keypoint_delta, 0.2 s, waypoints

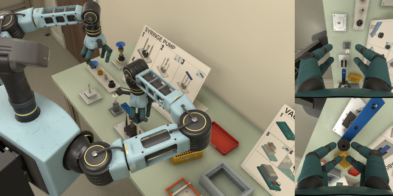R -17 903 816, 8 100 -3, 29 0 96, 32, tips 19 -25 131, 19 24 131, -19 12 128, -19 -12 128. L -205 817 1050, -1 100 0, 80 0 60, 51, tips 19 34 131, 19 -34 131, -19 -34 131, -19 34 131. Base. Camera 1069, 0 70 71, 100 0 0

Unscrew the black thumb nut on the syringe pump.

R497500496462499506524499473t500498500i500501500m500512503r500488503 L500500500504500503497500497t500500500i500500500m500499500r500500500 B500500500
